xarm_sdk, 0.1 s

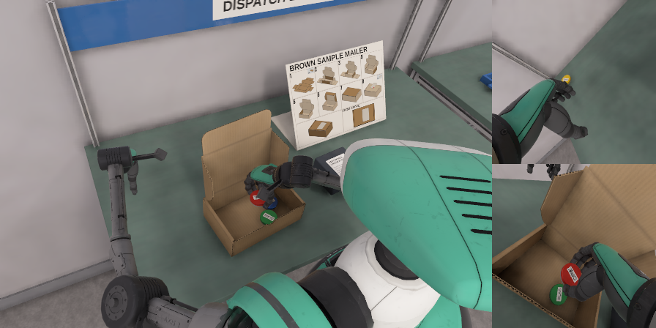R 417 -60 983, 0 1 -100, 99 12 1, 46, tips 15 15 124, 21 76 125, 4 76 125, -13 69 122, -27 72 109. L 651 213 988, -2 0 -100, -94 34 2, 74, tips 15 -2 125, 21 -91 125, 4 -91 125, -13 -92 122, -27 -91 108. Base. Camera -67 371 1834, 53 -41 -74, -55 -83 7
right.set_servo_cartesian([417.0, -60.1, 983.2, 179.7, -0.6, 96.9])
right.set_gripper_position(408)
right.move_thumb(14.8, 14.8, 124.3)
right.move_index(21.4, 75.8, 125.2)
right.move_middle(4.1, 76.0, 125.5)
right.move_ring(-12.7, 68.6, 121.9)
right.move_little(-27.4, 71.5, 108.9)
left.set_servo_cartesian([651.0, 212.9, 987.7, 179.1, -0.3, -109.9])
left.set_gripper_position(654)
left.move_thumb(14.6, -2.4, 124.5)
left.move_index(21.1, -91.2, 125.3)
left.move_middle(4.5, -91.4, 124.9)
left.move_ring(-13.0, -91.8, 121.7)
left.move_little(-27.3, -91.3, 108.4)
base.move(0.0, 0.0, 0.0)

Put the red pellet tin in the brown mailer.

right.set_servo_cartesian([428.9, -49.3, 967.9, 179.2, -0.4, 94.9])
right.set_gripper_position(273)
right.move_thumb(15.4, 30.0, 122.2)
right.move_index(20.7, 66.2, 123.6)
right.move_middle(4.1, 69.6, 123.9)
right.move_little(-27.3, 71.4, 108.9)
left.set_servo_cartesian([669.6, 212.2, 985.2, 179.5, 0.0, -109.9])
left.set_gripper_position(657)
left.move_thumb(14.7, -2.9, 124.5)
left.move_index(21.0, -91.4, 125.3)
left.move_middle(4.5, -91.6, 124.9)
left.move_ring(-12.9, -92.0, 121.7)
left.move_little(-27.5, -92.9, 107.6)
base.move(-0.1, 0.0, 0.0)
